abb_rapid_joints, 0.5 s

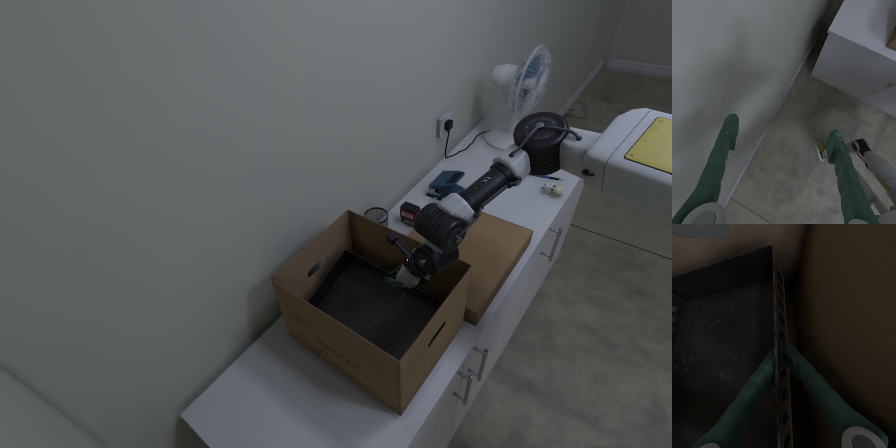R joints 111 58 -109 87 -63 -35 -24, 622 -618 120, 32 -47 -82, -65 -74 17, 2. L joints 43 133 21 139 -55 36 -44, 392 369 525, 40 -8 -91, -43 -90 -11, 124. Torso joints 477. Camera 748 120 1018, 1 -74 -67, -99 9 -11
T_ROB_R: MoveAbsJ [111.5,58.0,-109.0,86.7,-63.4,-35.4,-24.2], vmax, fine, tool0;
T_ROB_R: g_MoveTo 2.2;
T_ROB_L: MoveAbsJ [43.0,133.3,21.0,138.6,-55.2,35.9,-43.9], vmax, fine, tool0;
T_ROB_L: g_MoveTo 124.0;
Set_torso [477.4];

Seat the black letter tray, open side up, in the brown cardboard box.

T_ROB_R: MoveAbsJ [102.7,54.4,-108.4,80.0,-56.2,-37.8,-17.3], vmax, fine, tool0;
T_ROB_R: g_MoveTo 0.0;
T_ROB_L: MoveAbsJ [43.0,133.2,21.0,138.7,-55.2,35.9,-44.0], vmax, fine, tool0;
